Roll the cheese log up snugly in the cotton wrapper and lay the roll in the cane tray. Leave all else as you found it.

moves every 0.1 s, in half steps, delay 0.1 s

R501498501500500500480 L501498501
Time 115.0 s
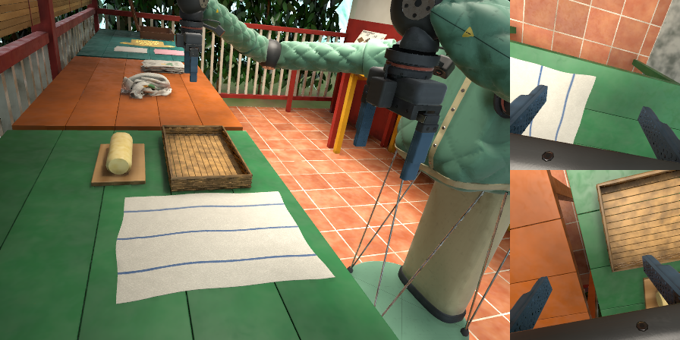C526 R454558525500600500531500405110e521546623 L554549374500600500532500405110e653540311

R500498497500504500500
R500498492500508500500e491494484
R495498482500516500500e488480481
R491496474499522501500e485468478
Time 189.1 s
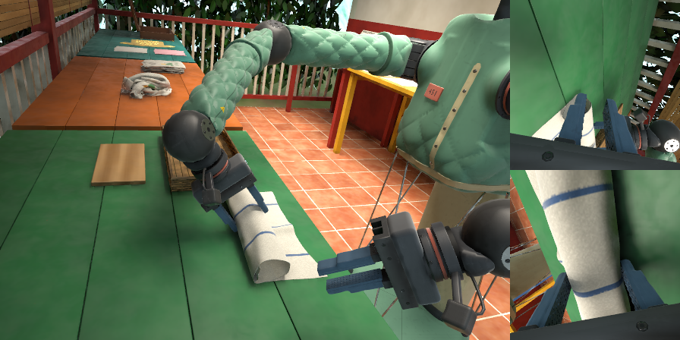C526 R508598398556582516421558478060e514523508 L532581341418555518447416511022e701535310

hold
R503496503498500506500
R503496503495500514500
R503496503494500522497
R503496503492500527500
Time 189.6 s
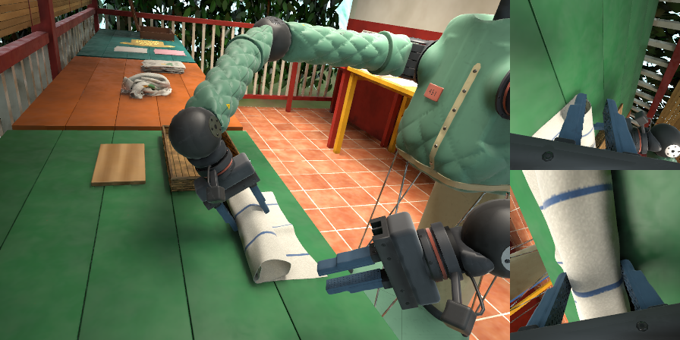C526 R508598398550585515418552477060e513521509 L532581341418555518447416511022e701535310

R502496504491500532500
R502496504489500533500
R504496504488500535500e503458503
R503496503488500535500
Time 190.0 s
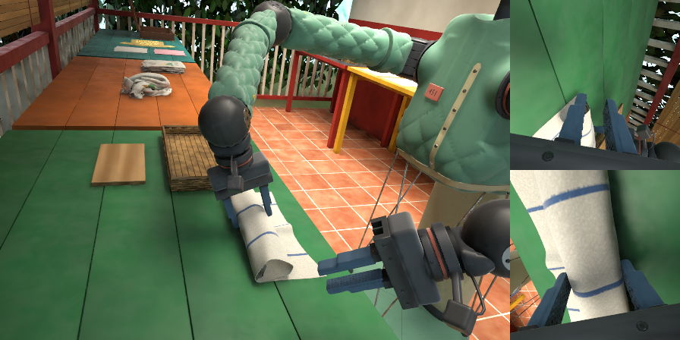C526 R508598398531594509409533474060e512511514 L532581341418555518447416511022e701535310

R504494501488500535500
R506494502489500533500
R506494502491500535500
R504492504491500535500
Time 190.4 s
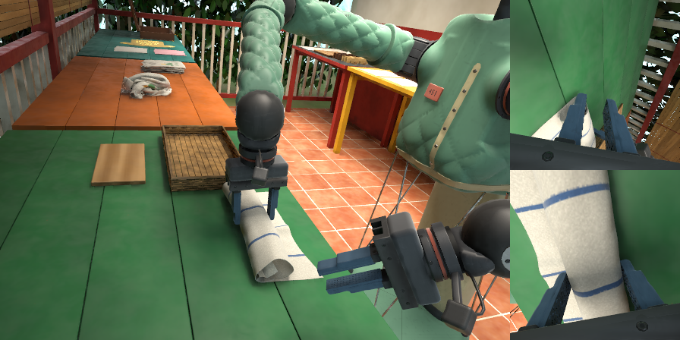C526 R509598398503600500404503473060e514499517 L532581341418555518447416511022e701535310

R504492504491500535500e520454480
R503492505489500533500e523454477
R503492503491500535500e527456470
R503492503491500535500e529460464
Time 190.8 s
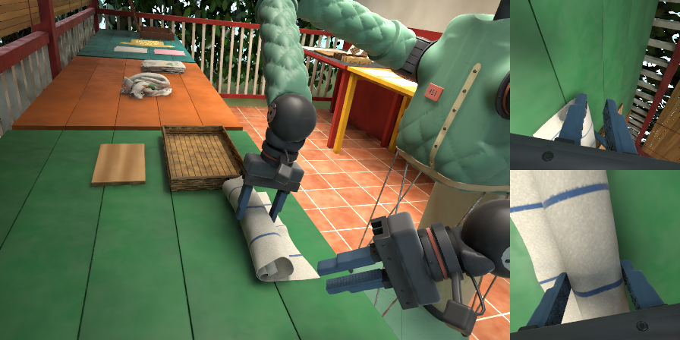C526 R510598398476597493407476474060e518487516 L532581341418555518447416511022e701535310

R506492502491500535500
R503494505489500533497
R504494504491500532497
R503494503490500529500
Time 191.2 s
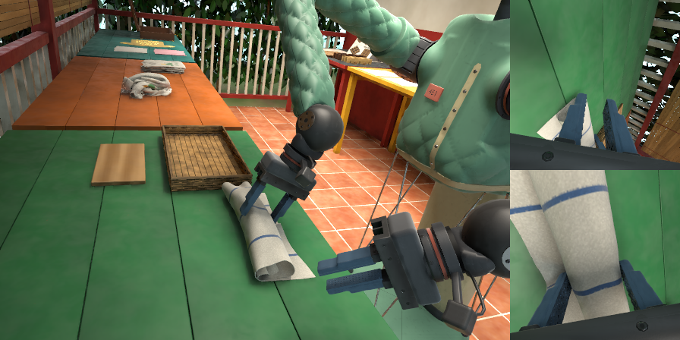C526 R510598398456589487415454476059e524476510 L532581341418555518447416511022e700535310

R503494503493500523497
R502494504495500517500
R502494504496500510500e509504478
hold
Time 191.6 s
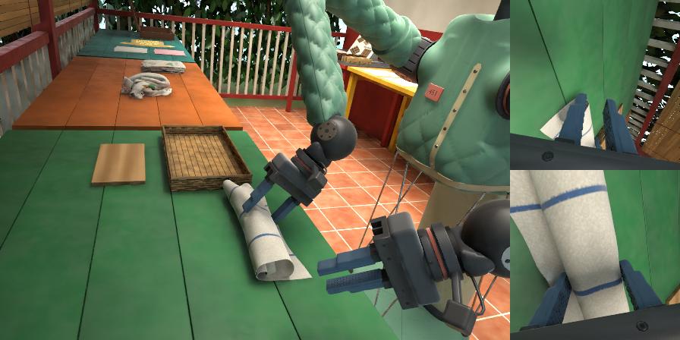C526 R511597399440578483425438479058e528472505 L532581341418555518447416511022e700535310

R501494501500500500497
R501496501500500500500
hold
hold
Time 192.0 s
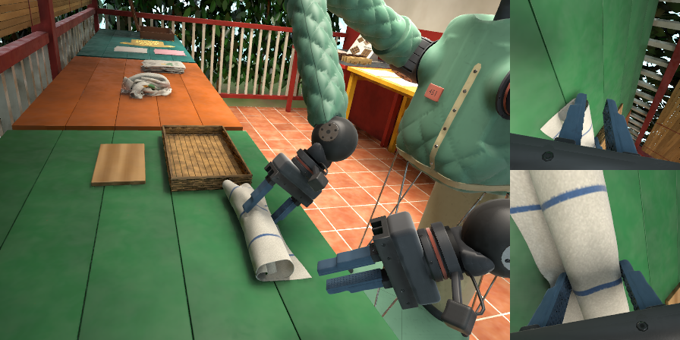C526 R511597398440578482425437479058e529472504 L532581341418555518447416511022e700535310

R502494504
hold
R500496503500500500514
R501498501
R500498503
R500498503502500494500
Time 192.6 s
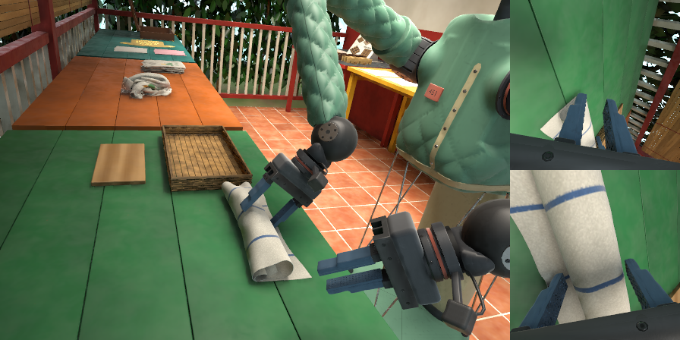C526 R510597398440578483425437479071e529472504 L532581341418555518447416511022e700535310

R499498501505500486512
R501496501506500476500
R504500504508500470500
R504496504509500468500
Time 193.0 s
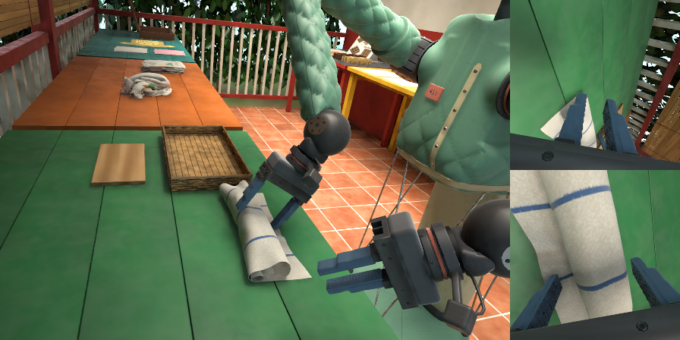C526 R510597398448584485419446477084e527474507 L532581341418555518447416511022e700535310

R506494502511500467500e474542514
R503494503511500464500
R500494503511500464500
R502498504509500465500
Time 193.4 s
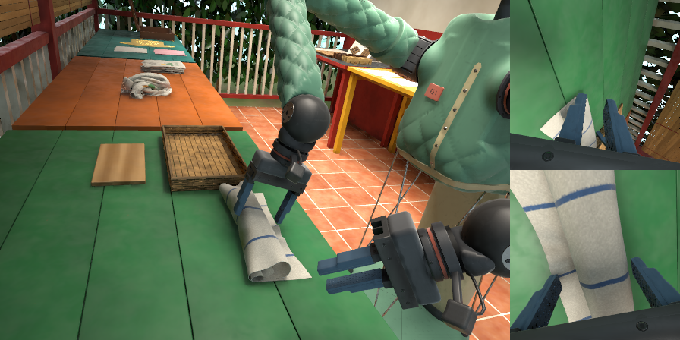C526 R511597399474596493408473473084e521480513 L532581341418555518447416511022e700535310

R503496503509500465500
R503498503509500465500
R503498503511500464497
R503500503511500464500
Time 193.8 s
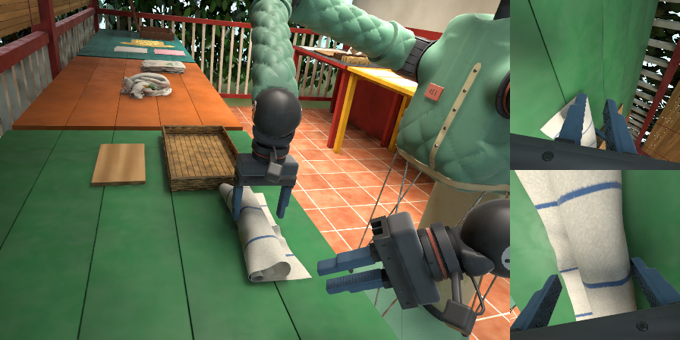C526 R511597399496600499404496472084e516491516 L532581341418555518446416511022e700535310

R501500501509500465497e492568479
R503502503509500465497
R504500504511500464497
R506502505511500467497
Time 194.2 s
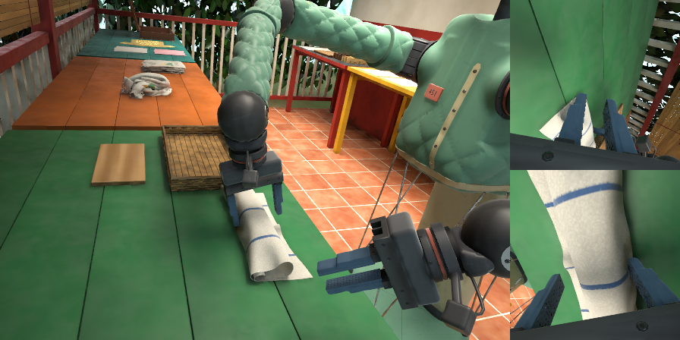C526 R511597399522597506406523473079e513503516 L532581341418555518446416511022e700535310

R507502504510500471497
R507502504507500477496
R504502504503500484500
hold
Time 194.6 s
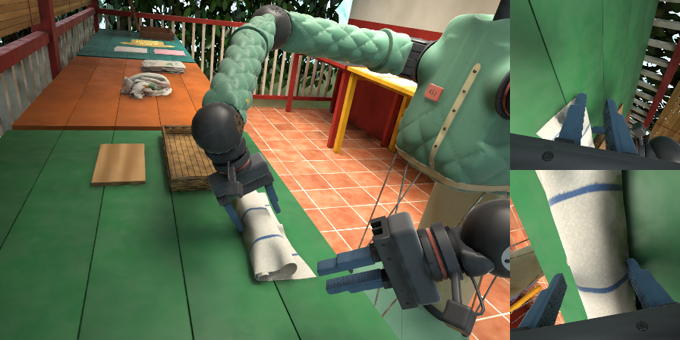C526 R512598399543589513414545475072e513514513 L532581341418555518446416511022e701535310

R503498503
hold
hold
R499498501
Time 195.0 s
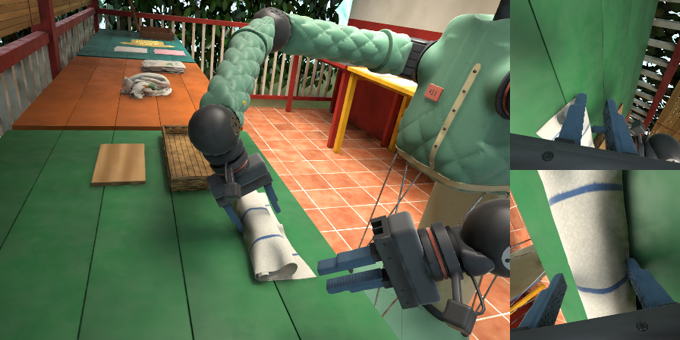C526 R512598399545588513415547476072e513515512 L532581341418555518447416511022e701535310

R497500500501500499496
hold
R500498503500500500496
R500496503499500501496
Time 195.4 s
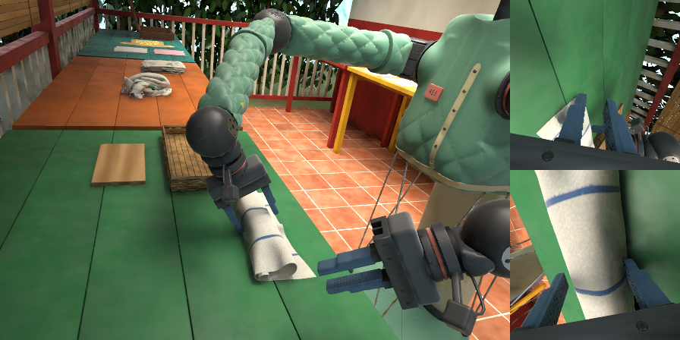C526 R512599399546588514416548476066e513516511 L532581341418555518446416511022e701535310

R500496503500500500496
R503496503500500500496
R503498503500500500496
R503496503500500500496
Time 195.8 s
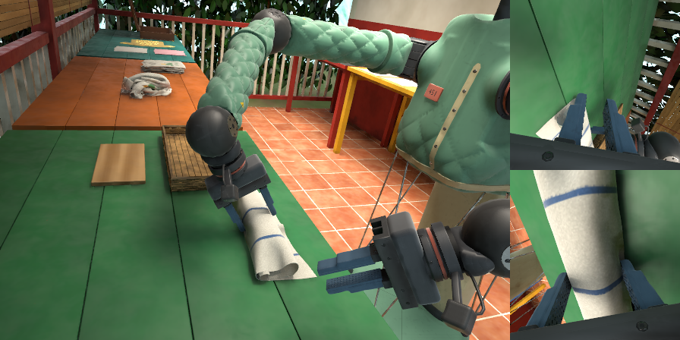C526 R511599399546588514416548476060e513516512 L532581341418555518447416511022e701535310

hold
R501496501500500500496
R500496503
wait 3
R503496503496500507500
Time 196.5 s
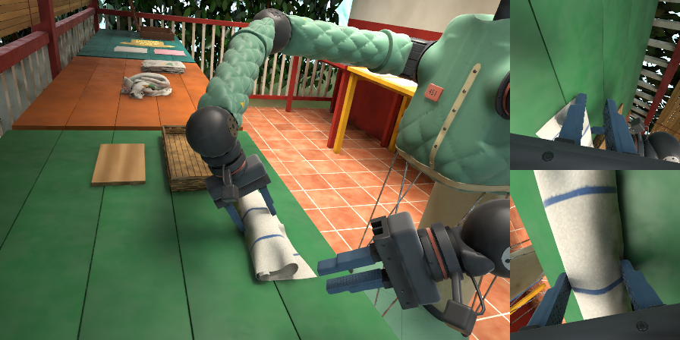C526 R511599399546588514416548476059e513516512 L532581341418555518447416511022e701535310

R503496503495500514500
R503496503493500523500e505470497
R503498503492500527500
R501498501489500533500
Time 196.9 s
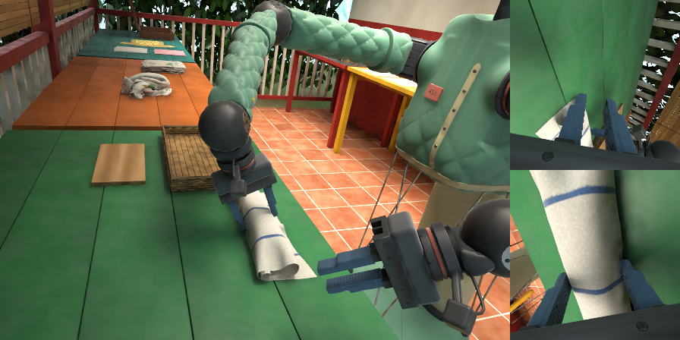C526 R512599399535593510410536474059e513511513 L532581341418555518447416511022e701535310

R500498503489500536500
R500498503489500536500
R500500503489500536500
R500500503489500536500
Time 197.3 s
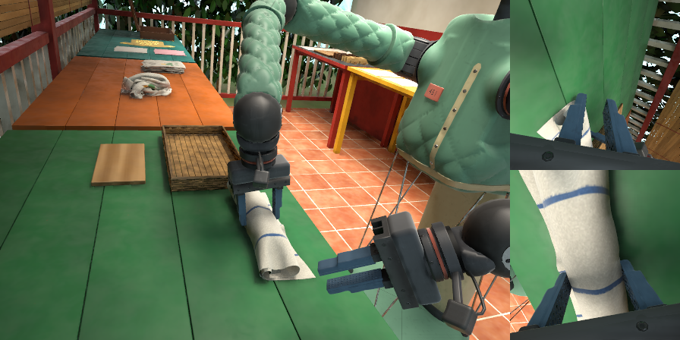C526 R512599399509600503404510472059e514499516 L532581341418555518447416511022e701535310

R500498503489500536500
R500498503489500536500
R500498503488500535500e528452471
R500498503489500536500
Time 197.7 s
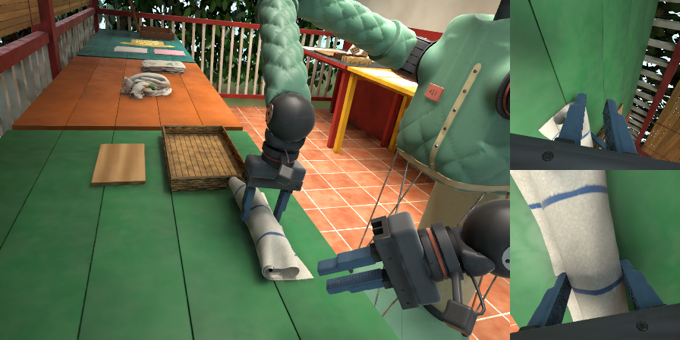C526 R512598399486599496405486473059e518487515 L532581341418555518447416511022e700535310

R503498503489500536500
R503498503489500536500
R500496503489500536500
R500496503491500532500
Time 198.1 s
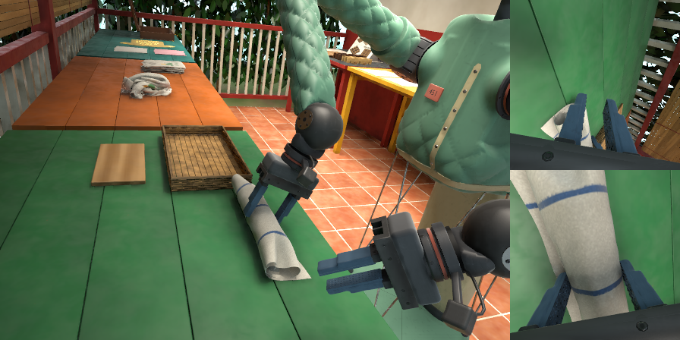C526 R513598399457590488414455475060e526474509 L532581341418555518447416511022e700535310

R503496503492500525500e507508474
R500490503495500514500e488526495
R496480502e483526507
R496470502e491512508
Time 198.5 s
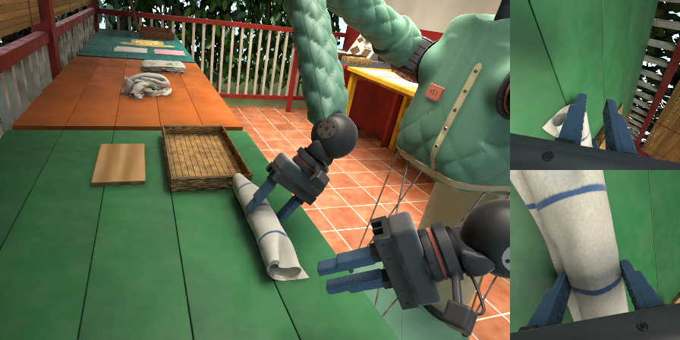C526 R513598399444581484422442477060e528472505 L532581341418555518447416511022e700535310

R499460501
R499448501
R497442500
R493442502
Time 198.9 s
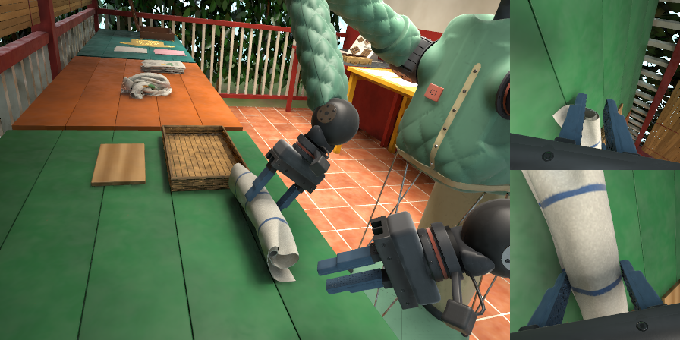C526 R511589399444581484422442478059e528470509 L532581341418555518447416511022e700535310

R490446505
R488450508e505486507
R488452511e506484508
R490460515
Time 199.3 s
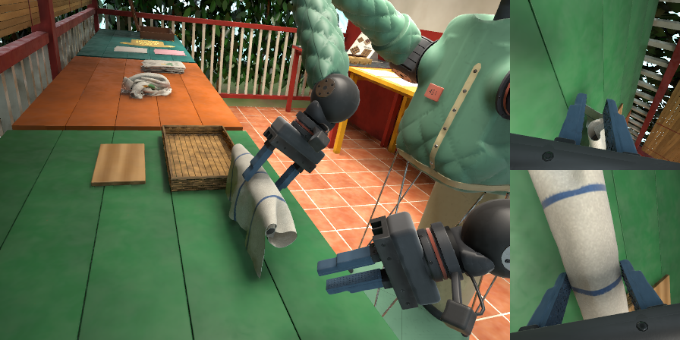C526 R509579400444582484422442477059e529464514 L532581341418555518446416511022e700535310

R490468515
R494480510
hold
hold
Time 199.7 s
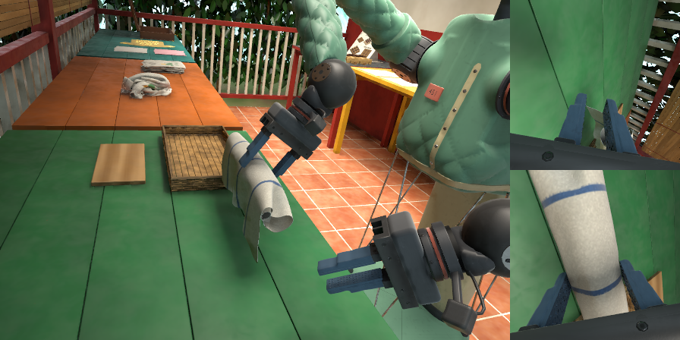C526 R507574402444582484422442477059e529461518 L532581341418555518447416511022e700535310

hold
hold
hold
hold
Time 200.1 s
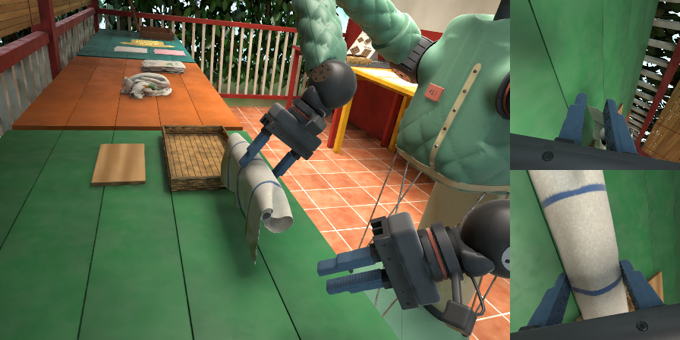C526 R507574401444581484422442477059e530461518 L532581341418555518447416511022e700535310

hold
hold
hold
hold
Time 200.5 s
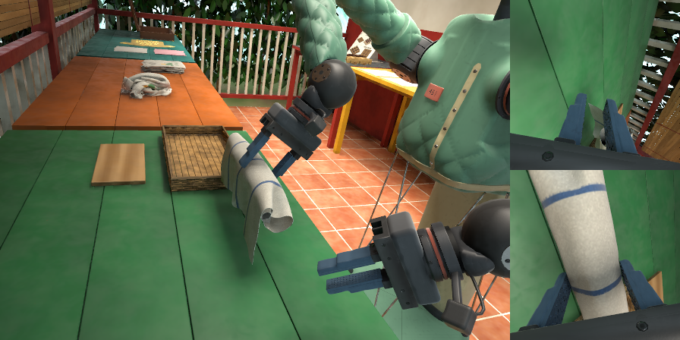C526 R507574401444581484422442477059e530461518 L532581341418555518447416511022e700535310

hold
R499486510
R496476520
R490468529
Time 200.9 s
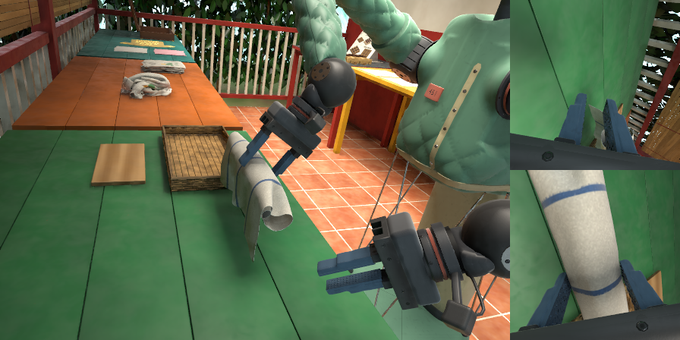C526 R507574402444581484422442477059e529460519 L532581341418555518447416511022e700535310

R488464538
R486472546
R486484552e493494532
R484490558e494496534
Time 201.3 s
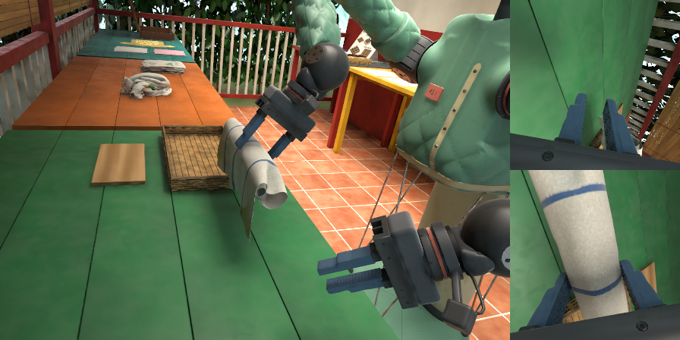C526 R504568409444581484422442477059e529457527 L532581341418555518447416511022e700535310

R482490562e491498540
R483492565e490502545
R483492568e491502546
R483494568501502501500e491504546
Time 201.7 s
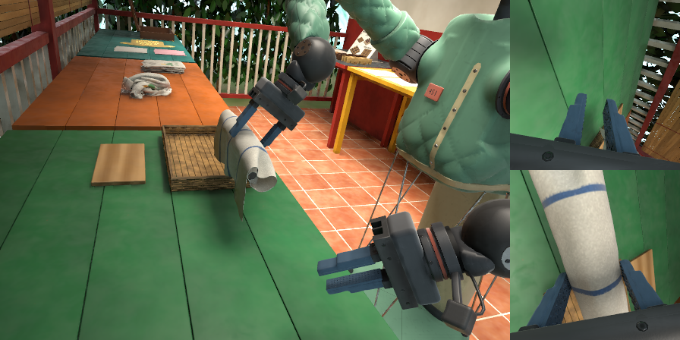C526 R500567422444581483422442477059e528454538 L532581341418555518447416511022e700535310

R484494563e491504543
R484494563e491504546
R484492563e479524559
R484494563e470542573
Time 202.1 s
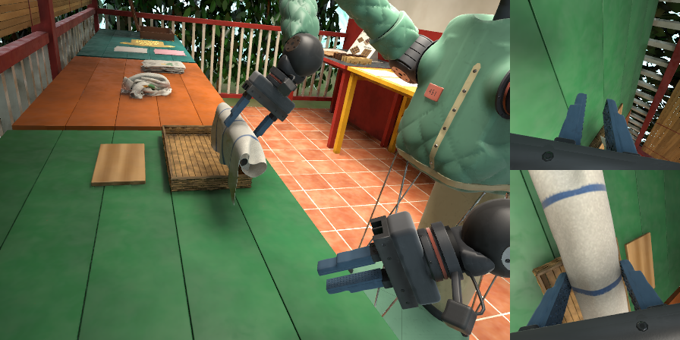C526 R496567437444581484422442478059e527453551 L532581341418555518447416511022e700535310

R484498566e477536565
R487500563e490518553
R489498560e485530559
R488498559e479550569
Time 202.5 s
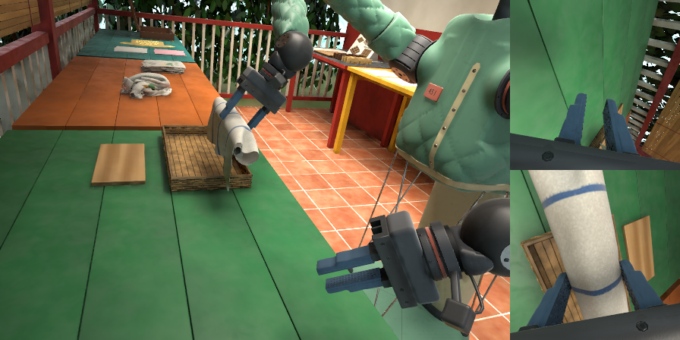C526 R492567450444581484422442478059e524458567 L531581341418555518447416511022e700535310

R482500562e486540567
R482500562e497520554
R485498562
R488500562e493544566
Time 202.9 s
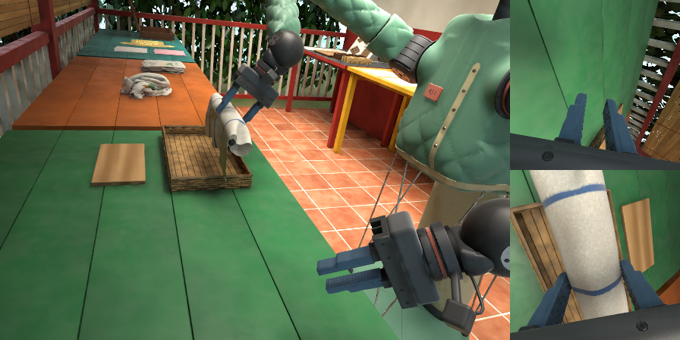C526 R489568461444581484422442478059e522465583 L531581341418555518446416511022e701535310

R488504564e490556571
R488516564e496542558
R489520557
R495528541e491548535
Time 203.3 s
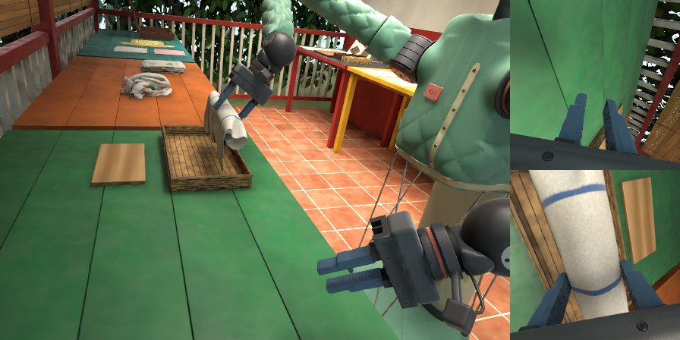C526 R486570474444581484422442478059e522473599 L532581341418555518447416511022e701535310

R499532526e482562524
R501532514
R502524507
R504512504
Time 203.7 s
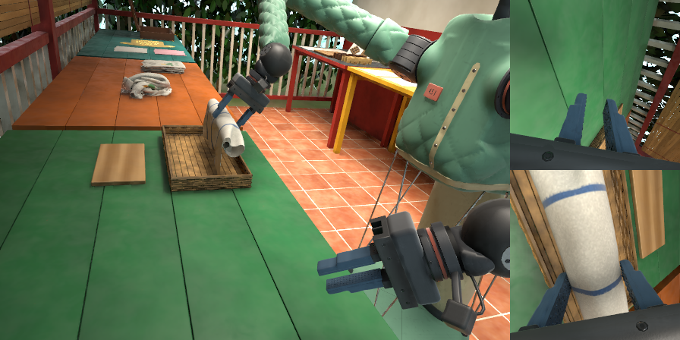C526 R485578481444581485422442478059e521482605 L532581341418555518446416511022e701535310

hold
hold
hold
hold
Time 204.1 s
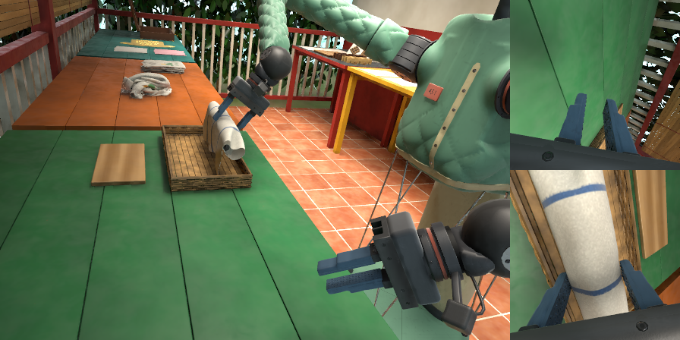C526 R486580481444581485422442478059e520484605 L532581341418555518447416511022e701535310

hold
hold
hold
hold
hold
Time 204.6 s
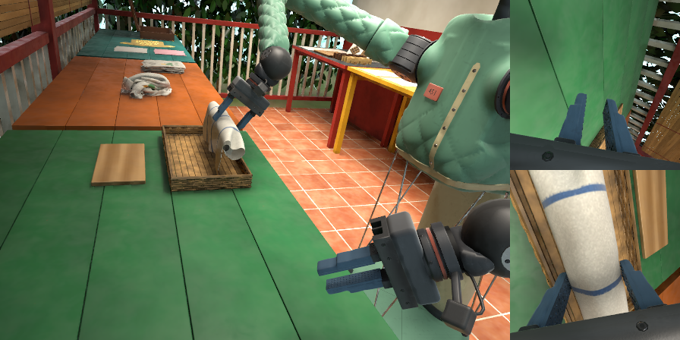C526 R486580481444581485422442478059e520484605 L532581341418555518446416511022e701535310

R494500500
R489506498
R481510497
R477510496
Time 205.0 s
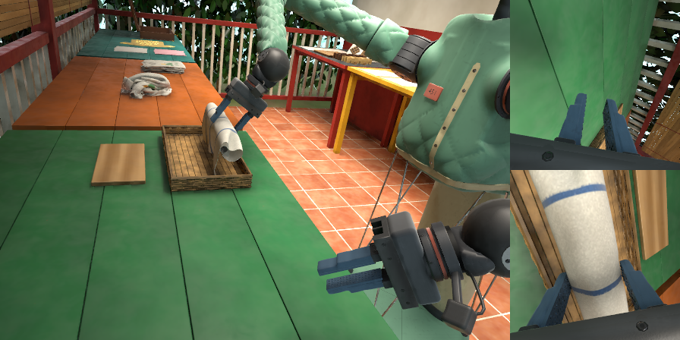C526 R484581480444581485422442478059e520485605 L532581341418555518446416511022e701535310

R476510494
R474510493
R476512494e489512479
R473514495e487516478
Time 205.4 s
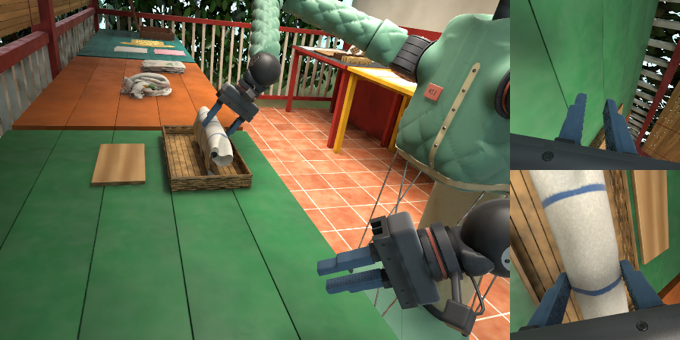C526 R478585478444581485422442478059e518487603 L532581341418555518446416511022e701535310

R474516496e487516478
R474518496499500501500e487516478
R477520496e487518478
R480518496e487520478
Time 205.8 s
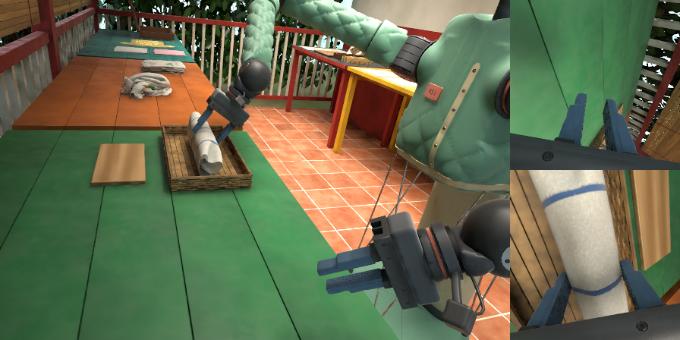C526 R473589477444581485422442478059e516489600 L532581341418555518446416511022e701535310

R484516497e489516482
R486514498
R489510498
R492506500
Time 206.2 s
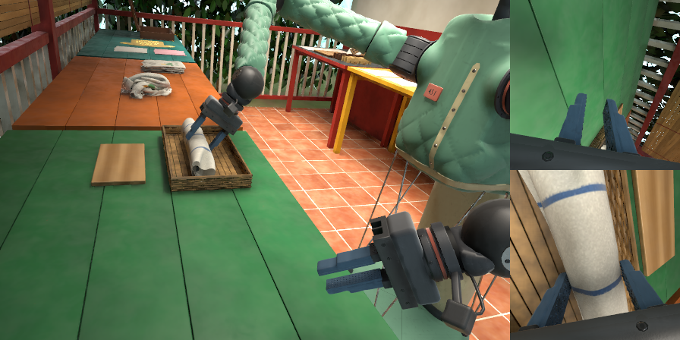C526 R468594476444581484422442478059e515492597 L532581341418555518446416511022e701535310

R496502502
hold
hold
hold
hold
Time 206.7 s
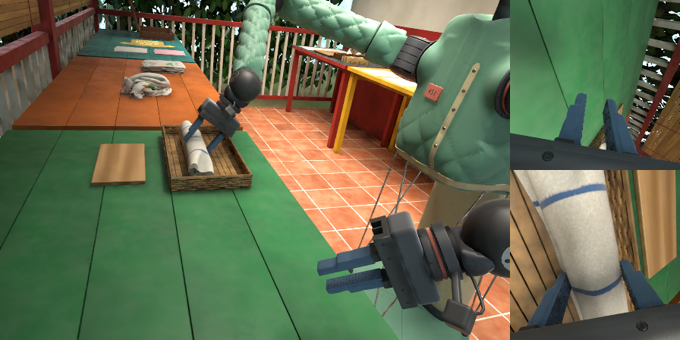C526 R467595476444581484422442478059e514494597 L532581341418555518447416511022e701535310

R500498503
R499500501
R499502501
R500502503
R500502503
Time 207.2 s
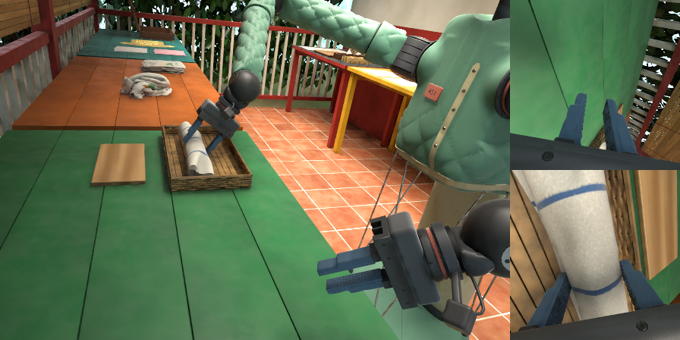C526 R466596475444581484422442478059e514494596 L532581341418555518446416511022e701535310

R501496501
hold
R500496503
hold
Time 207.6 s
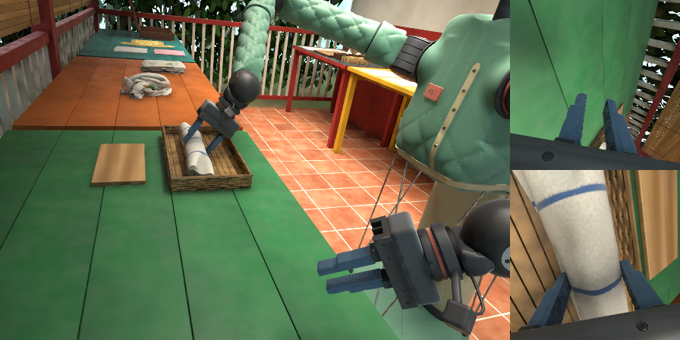C526 R467596475444581484422442478059e514494596 L532581341418555518446416511022e701535310

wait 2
R501496501
R501500501500500500514
R501500501500500500511
hold
R501500501
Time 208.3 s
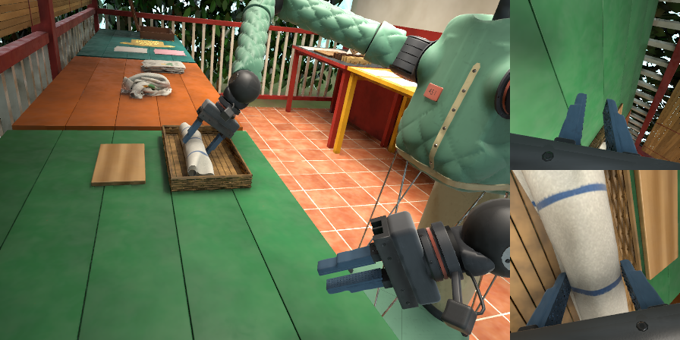C526 R467596475444581484422442478060e514494596 L532581341418555518447416511022e701535310

hold
R504494504
R506488505499500499510
R509482505
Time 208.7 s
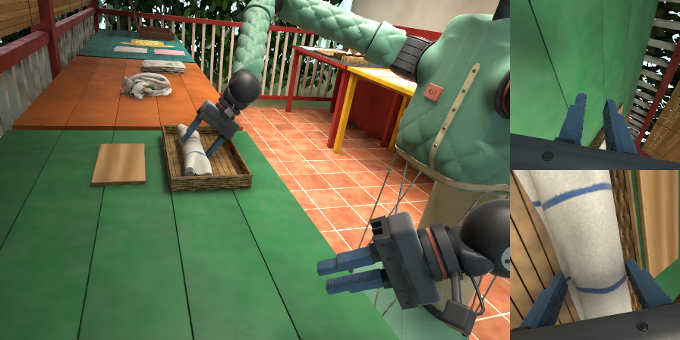C526 R467597475444581484422442478070e514495596 L532581341418555518446416511022e701535310

R512476505500500500525
R514470505
R517464505
R519464506e506482500
